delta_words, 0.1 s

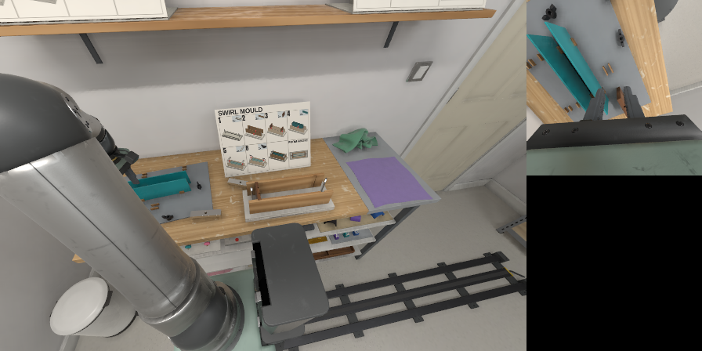R -444 494 398, 0 100 0, -10 0 -99, 30. Base. Head -100 48. Camera 1526, 0 74 67, 100 0 0

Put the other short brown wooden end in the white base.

R left 48 near 6 ccw 9 E500500
